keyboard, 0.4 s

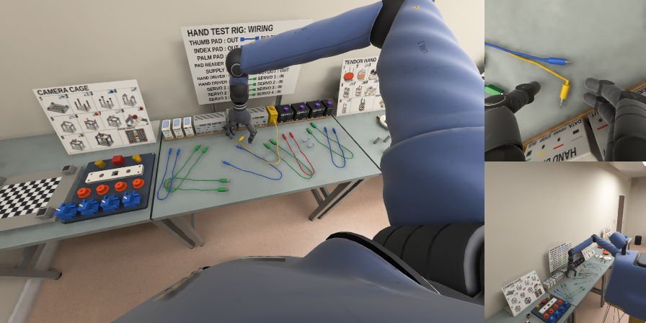R -13 590 618, 0 100 0, -91 0 42, 79, tips 0 -57 176, 15 43 174, -15 45 175. Base. Head -12 52. Camera 621, 0 79 61, 100 0 0

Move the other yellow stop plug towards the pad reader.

> f2 w1 e2 x34 thumb 0 14 -12 index 0 -15 -10 middle 0 -15 -10
